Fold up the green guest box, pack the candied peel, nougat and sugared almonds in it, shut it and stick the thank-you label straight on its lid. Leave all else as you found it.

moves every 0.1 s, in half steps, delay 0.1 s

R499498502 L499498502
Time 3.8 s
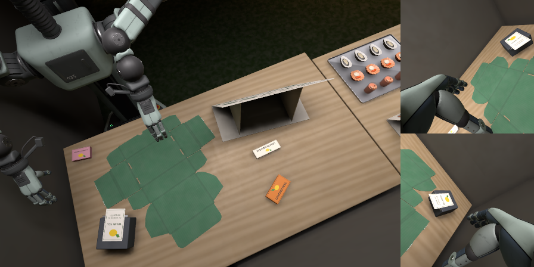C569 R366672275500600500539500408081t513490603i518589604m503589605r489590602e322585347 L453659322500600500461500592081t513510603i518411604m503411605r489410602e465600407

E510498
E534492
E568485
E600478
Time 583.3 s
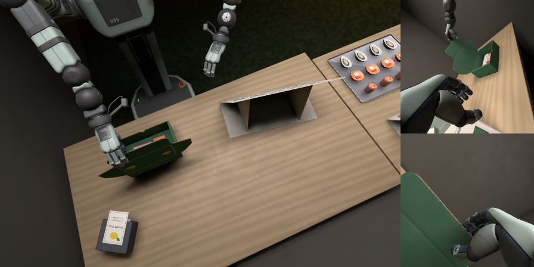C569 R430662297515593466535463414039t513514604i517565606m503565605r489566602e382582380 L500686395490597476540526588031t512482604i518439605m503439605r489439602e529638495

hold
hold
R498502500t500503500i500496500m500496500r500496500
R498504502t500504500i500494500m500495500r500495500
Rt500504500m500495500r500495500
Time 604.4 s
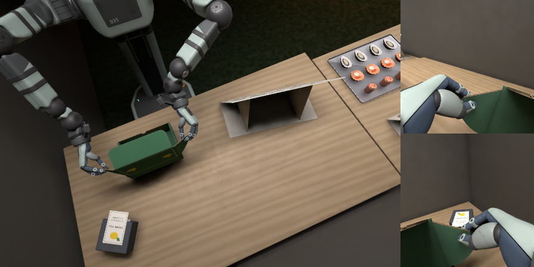C569 R402687292573557464455501410000t512535605i519543606m503546605r489549602e353602363 L475687320472558423406501535000t512465603i516456605m505454606r490450602e508634413

R507500516500520500500 L485500511500482500500t505480491m499509495r500504498
R508500518500518500500 L483500511502482500500
R508500520500516500500 L481500510502484500500
R507500522500514500500 L479500510500486500500
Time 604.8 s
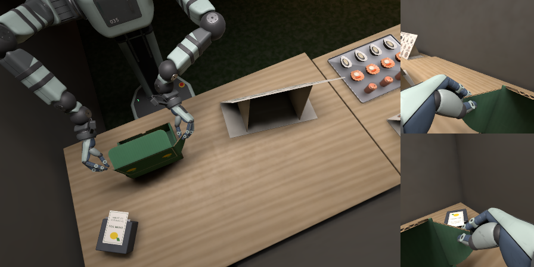C569 R402687295568557454443500418000t512535604i519544606m503546605r490549602e356601363 L472687322482557420403501522000t512465603i516456605m503454605r489451601e503641409

R508500520500510500500t506525488i497482491 L484500509500488502500
R507500516500508500500 L488500508500492502500
R506498512 L492500506
R505498507 L495500505502498500500
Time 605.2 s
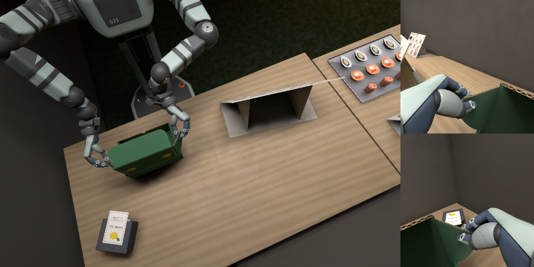C569 R403687298564557449438500422000t513535605i519544606m503546605r490547601e358602363 L469687323487557419401500516000t512465603i516455605m503454605r489452601e497648407

hold
hold
R505500505t504524489i498482491m501494497 L495500505t504481491r500501500e498510502
R506500508500502498500t504522490i498483492m501494498 L492500506500498500500t504483493i501510496m501508496
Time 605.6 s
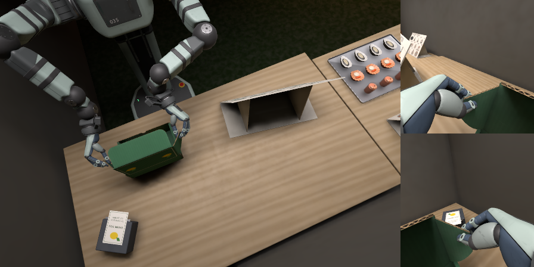C569 R403687298564557449437500422000t513535605i518544606m503546605r490547601e358602363 L469687323488557419401501515000t513465603i516455605m503455605r489452601e496649406

R509498512500504498500t504520491i498484493m501495498r500499500 L488500506500496500500t504485493m501507496e485524501
R509500512502506500500t504519492i499486494 L487502505500496500500t504486494i501509496
R511500515502506500500m500496498 L484500507500494502500t503486494i500508496r500500501
R513500515500504500500t503518492i500485493 L484500507t502487495i500508497m500506497e476532499
